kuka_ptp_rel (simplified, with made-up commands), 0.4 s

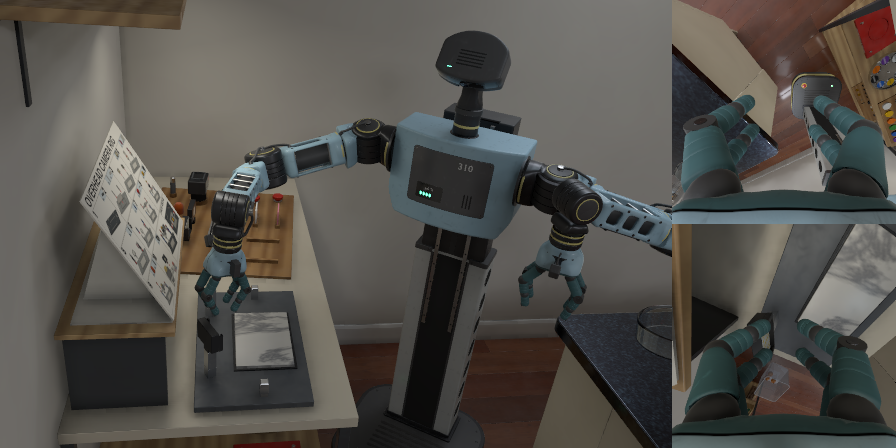R joints 71 45 -64 74 -110 94 52, 583 -319 179, 9 -3 -100, -88 46 -9, 27, tips 19 -21 131, 19 21 131, -19 21 131, -19 -22 131. L joints 82 79 -61 127 -78 107 -41, 361 301 300, 0 0 -100, 0 -100 0, 60, tips 19 38 131, 19 -38 131, -19 -37 131, -19 38 131. Torso joints 732. Base. Camera 1510 353 978, -81 -37 -46, -46 89 9

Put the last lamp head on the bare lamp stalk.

R: PTP_REL {A1 -6.06, A2 16.08, A3 2.87, A4 21.62, A5 5.23, A6 -0.41, A7 6.84}
R: GRIP(26.5)
L: PTP_REL {A1 -0.01, A2 -0.11, A3 -0.03, A4 -0.10, A5 -0.06, A6 0.02, A7 -0.01}
L: GRIP(60.3)
